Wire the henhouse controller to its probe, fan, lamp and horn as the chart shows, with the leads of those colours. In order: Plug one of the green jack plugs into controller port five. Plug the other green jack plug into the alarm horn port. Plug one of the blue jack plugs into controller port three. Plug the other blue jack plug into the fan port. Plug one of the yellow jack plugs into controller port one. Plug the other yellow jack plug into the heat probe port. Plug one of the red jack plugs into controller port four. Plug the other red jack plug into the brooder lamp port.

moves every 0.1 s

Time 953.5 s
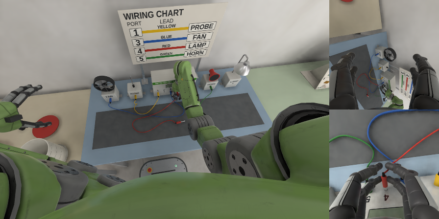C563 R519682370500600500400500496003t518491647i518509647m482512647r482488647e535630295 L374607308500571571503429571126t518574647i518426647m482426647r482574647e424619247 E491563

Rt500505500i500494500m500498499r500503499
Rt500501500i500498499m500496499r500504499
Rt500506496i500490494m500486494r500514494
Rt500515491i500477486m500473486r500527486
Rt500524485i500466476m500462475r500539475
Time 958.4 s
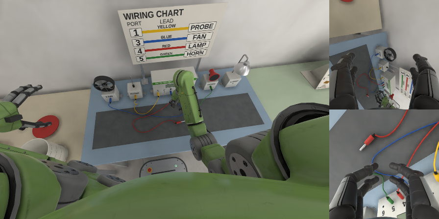C563 R518675347501600500412500548023t518480646i518520647m482520646r482480646e538635276 L374607308500571571503429571126t518574647i518426647m482426647r482574647e424619247 E491563

R498503480499519501500
R498503480499518501500
R497504481499518501500
R497505482499518500500
R497505482499518501500
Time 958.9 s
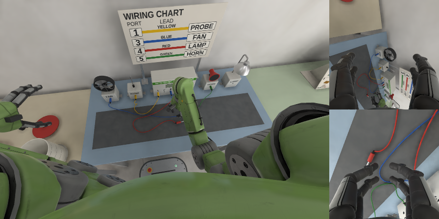C563 R516677337500600499433500574023t518480646i518520647m482520646r482480646e540638268 L374607308500571571503429571126t518574647i518426647m482426647r482574647e424619247 E491563

R497505482499518501500
R498505483499517501500
R498505484499516501500
R498506485499515502500
R498506486499515502500
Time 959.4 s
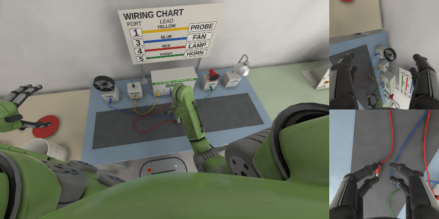C563 R515679328497600498458500591023t518480646i518520647m482520646r482480646e542641261 L374607308500571571503429571126t518574647i518426647m482426647r482574647e424619247 E491563

R498507487500514501500
R498508488500512501500
R500505493500507501500
hold
R501500499
